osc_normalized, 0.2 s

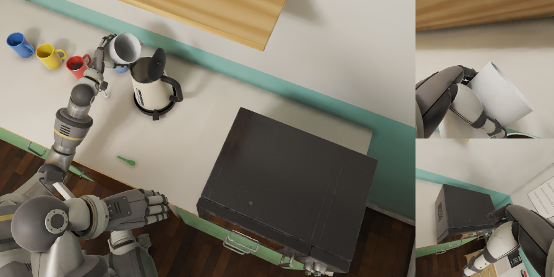R 427 67 1510, 0 0 -100, 100 0 0, 81, tips 13 -10 103, 18 89 104, 3 89 105, -11 90 102, -24 88 86. L 481 673 1194, 87 29 -40, 1 -82 -58, 81, tips 12 11 103, 17 -92 102, 3 -91 105, -10 -90 102, -24 -86 87. Camera 523 -74 2134, 12 34 -93, 93 -36 -1

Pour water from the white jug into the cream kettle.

[0.000, 0.000, 0.000, 0.000, 0.000, 0.000, -1.00, 0.000, 0.000, 0.000, 0.000, 0.000, 0.000, 0.000, 0.000, 0.000, 0.000, 0.000, 0.000, 0.000, 0.000, 0.000, 0.021, 0.029, -0.007, 0.014, 0.019, 0.007, -0.85, 0.000, 0.000, 0.000, 0.000, 0.000, 0.000, 0.000, 0.000, 0.000, 0.000, 0.000, 0.000, 0.000, 0.000, 0.000]
